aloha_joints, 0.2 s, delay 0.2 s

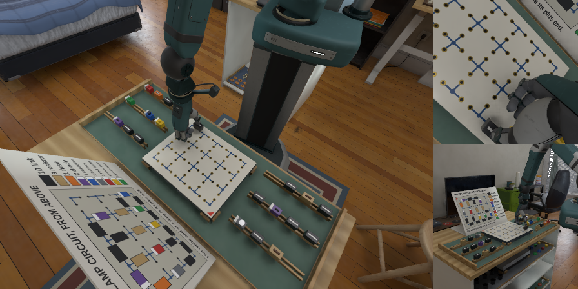R joints 25 45 115 20 -12, 413 -155 80, -59 13 -80, 78 -18 -60, 18, tips 15 40 124, 23 71 100, 5 74 105. Torso joints 716. Base. Camera 785 68 599, -53 -20 -83, -43 90 5
[0.435, 0.777, 2.013, 0.352, -0.213, 0.19, 0.015, 0.040, 0.124, 0.023, 0.071, 0.100, 0.005, 0.074, 0.105, 0.716, 0.000, 0.000, 0.000]

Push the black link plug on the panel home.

[0.436, 0.795, 2.007, 0.339, -0.215, 0.19, 0.015, 0.040, 0.124, 0.023, 0.072, 0.100, 0.005, 0.075, 0.105, 0.716, 0.000, 0.000, 0.000]
